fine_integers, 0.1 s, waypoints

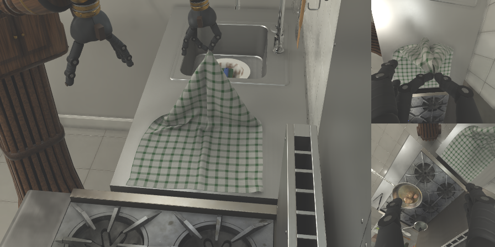R 666 29 583, 0 0 -100, 0 100 0, 126, tips 0 -75 145, 23 74 147, 0 74 147, -23 74 147. L 462 517 355, 10 10 -99, 71 69 14, 0, tips 0 11 145, 23 -78 145, 0 -6 145, -23 -78 145. Camera 1598 -367 1225, -63 43 -64, 59 80 -4
66580,2889,58272,12,-31409,5,12610,0,-7531,14509,2303,7362,14674,0,7362,14674,-2303,7362,14674,46179,51747,35454,11950,28405,1988,0,0,1143,14463,2303,-7802,14495,0,-618,14532,-2303,-7770,14485

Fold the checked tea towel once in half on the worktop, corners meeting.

66585,2870,58272,6,-31412,2,12610,0,-7528,14510,2303,7360,14675,0,7360,14675,-2303,7360,14675,46152,51708,35443,11950,28407,1990,0,0,245,14064,2303,-7657,14542,0,572,13938,-2303,-7821,14521
